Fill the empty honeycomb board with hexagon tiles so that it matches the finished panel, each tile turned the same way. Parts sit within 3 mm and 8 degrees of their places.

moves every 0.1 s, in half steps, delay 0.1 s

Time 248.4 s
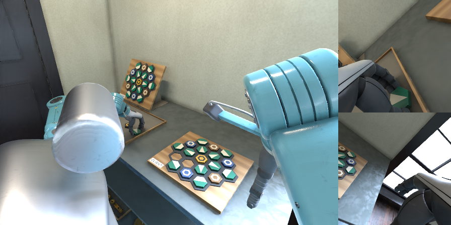C528 R548565306499600500582501557096t515488623i521606624m504606625e538569242 L461633448501600500442500419041t515483625i521426625m504427625e374598440

Lt501485498i500508499m500502499
hold
Lt501487498i500510499m500506499
Li500510498
hold
Li499509498
L500498498
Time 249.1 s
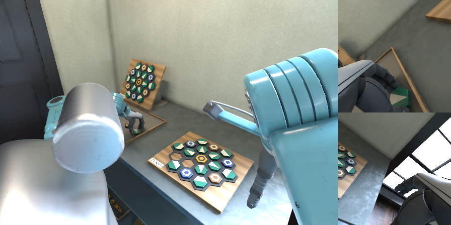C528 R548565306499600500582501557096t515488623i521606624m504606625e538569242 L461633448501600500442501419039t515481624i521427625m504426626e374598440

L500492500
L500482500
L500472498
L502468496500502500500
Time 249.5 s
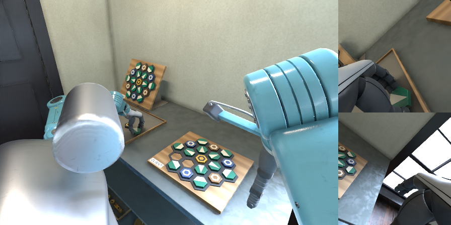C528 R548565306499600500582501557096t515488623i521606624m504606625e538569242 L461631448500600500442500419039t516481624i521427625m504427626e375598441

L506472494500504500500
L512480490500508500500
L518484482500514500500
L524488476500520502500
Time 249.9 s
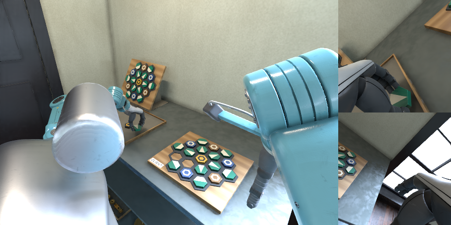C528 R548565306499600500582501557096t515488623i521606624m504606625e538569242 L462626447501600500439501421039t516481624i521427625m504427626e377598442

L532490470500526500500
L540492464500530500500e532496512
L544492460500532500500
L546492458500534500500
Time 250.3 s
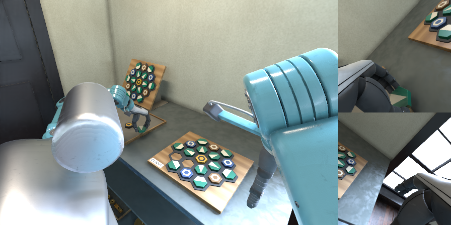C528 R548565306499600500582501557096t515488623i521606624m504606625e538568242 L470623439500600500423500436039t516481624i521427625m504427626e383598444

L548492458500536500500
L548492456498536500500
L544494454498536500500
L544496454500536498500e544498508
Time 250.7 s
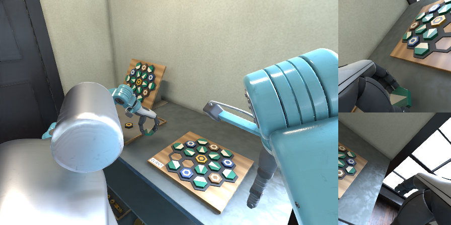C528 R548565306499600500582501557096t515488623i521606624m504606625e538568242 L480621430500600500409500458039t516481624i521427625m504427626e394599447

L546498454500536498500
L546496456500536500500
L546496456500536500500
L546498456500536500500
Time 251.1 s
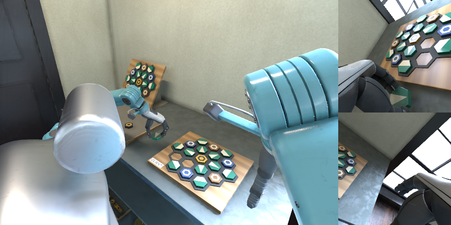C528 R548565306499600499582501557096t515488623i521606624m504606625e539569242 L490621420500600500401500484039t516481624i521427625m504427626e405599449

L546502456500536500500
L546500456500536500500
L546498456498536498500
L546500456498536498500e554500490
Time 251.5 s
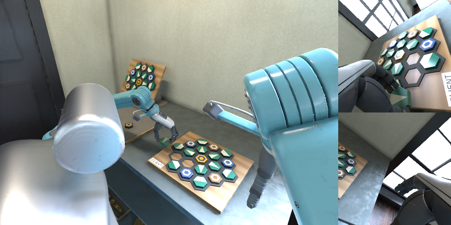C528 R548565306499600499582501557096t515488623i521606624m504606625e538569242 L500621411500600500401500511039t516481624i521427625m504427626e417600449

L546502456500536500500
L546502456500534500500
L546504456500534500500
L544504460500534498500
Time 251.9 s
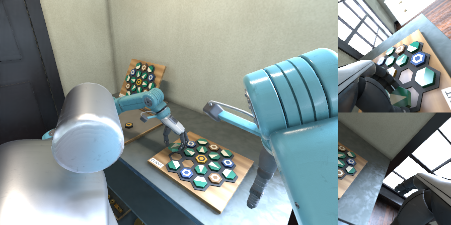C528 R548565306499600500582501557096t515488623i521606624m504606625e538569242 L510621402499600500407500537039t516481624i521427625m504427626e430600446

L542502462500532498500
L540502466500530500500
L534506472500526500500
L526508478500520498500
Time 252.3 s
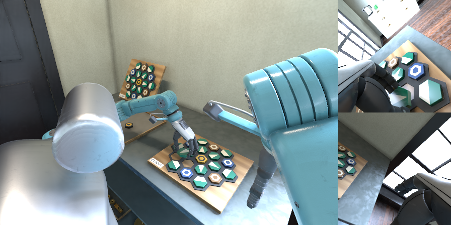C528 R548565306499600499582501557096t515488623i521606624m504606625e538569242 L519622394500600500418500558039t516481624i521427625m504427626e442602442

L520508484500514498500
L514510488500510500500
L508514490500506500500
L504518494
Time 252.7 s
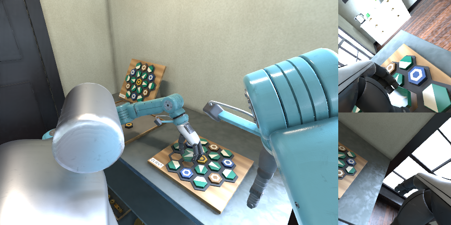C528 R548565306499600500582501557096t515488623i521606624m504606625e538569242 L523624390500600500425500566039t516481624i521427625m504427626e448603439

L500520498
L500518500t500486497m501505498
L500514502
L500508502
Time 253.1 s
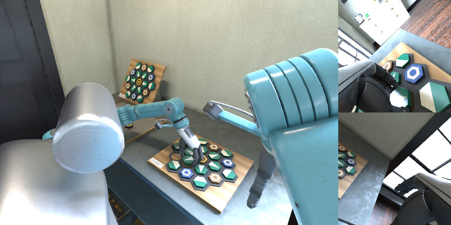C528 R548565306499600500582501557096t515488623i521606624m504606625e538569242 L523628390500600500425500566039t515481624i521427625m504427625e448605438

hold
hold
hold
L500500500500502500500
L500500498
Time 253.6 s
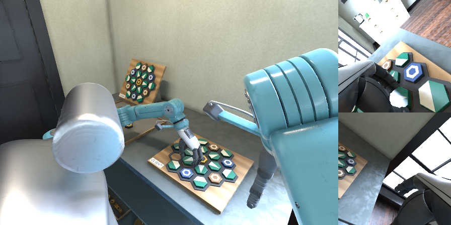C528 R548565306499600500582501557096t515488623i521606624m504606625e538569242 L523629390500600500425500566039t515481624i521427625m505427625e448606439

L500502498
L500504498
L500504500e498496502
L500504500
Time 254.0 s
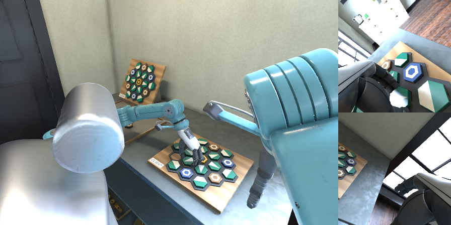C528 R548565306499600500582501557096t515488623i521606624m504606625e538569242 L523629390500600500425500567039t515481624i521427625m505427625e448606438

L500504500
hold
L500502500
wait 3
Lt501493499i500504499m500503499
Lt501500500i500501500m500501500
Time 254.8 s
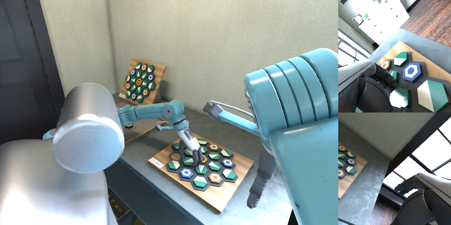C528 R548565306499600500582501557096t515488623i521606624m504606625e538569242 L523630390500600500425500567039t515481624i521427625m505427625e448606439

Lt500501500i500499500m500499500
Lt500501500i500498500m500498500
Lt500501500i500497500m500497500
Lt500502500
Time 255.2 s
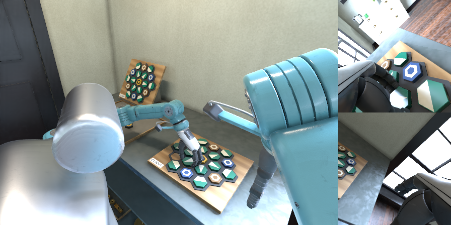C528 R548565306499600500582501557096t515488623i521606624m504606625e538569242 L523630390500600500425500567042t515483624i521426625m505426625e448606439

Li500498500m500498500
Li500498500m500498500
L500502502m500497500
Lt499501500
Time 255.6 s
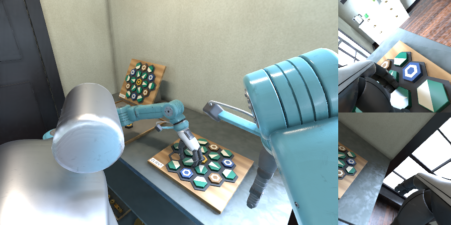C528 R548565306499600500582501557096t515488623i521606624m504606625e538569242 L523630390500600500425500567046t515484624i521423625m505424625e448606439

L500502502
hold
hold
Lm500498501
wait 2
L500496500i500501500
L498490500
L500480500m500499500
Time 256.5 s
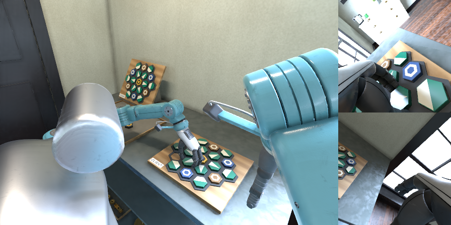C528 R548565306499600500582501557096t515488623i521606624m504606625e538569242 L523630390500600500425500567047t515485624i521423625m505422625e447606439

L500472500t500499500i500499500m500501500
L494474506500498500500i500499500
L484482514
L472486526500496500500
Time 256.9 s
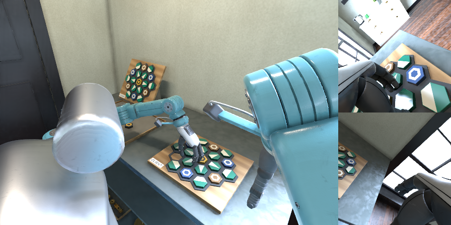C528 R548565306499600500582501557096t515488623i521606624m504606625e538569242 L523625391500600500425500566047t515485624i521423625m505422626e448603439

L460488538500494500500
L450492550500490500500
L439494559500488502500e426498529
L429498569498488502500m499500500
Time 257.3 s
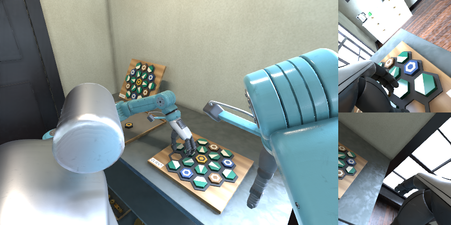C528 R548565306499600500582501557096t515488623i521606624m504606625e538569242 L514622398501600500422500562047t515484624i521423625m505422626e438603443

L421498575500488500500
L419498579500486500500
L419496579500486502500
L417496579500486502500e396490503
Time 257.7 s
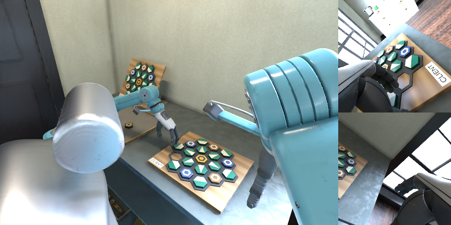C528 R548565306499600500582501557096t515488623i521606624m504606625e538569242 L500622412501600500417501556047t515484624i521423625m504422626e417604449

L415496577500486502500
L417496577500486500500
L417500577500486502500
L417502577500486502500
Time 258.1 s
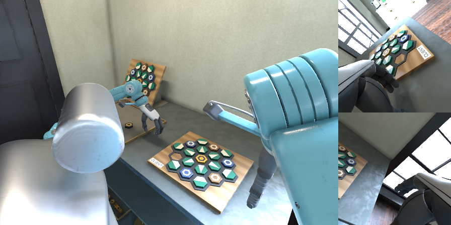C528 R548565306499600500582501557096t515488623i521606624m504606625e538569242 L480621431501600500411501545047t515484624i521423625m504422626e395602448

L417502577500486502500
L417500577500486500500
L417500577500484500500
L415502575500484502500
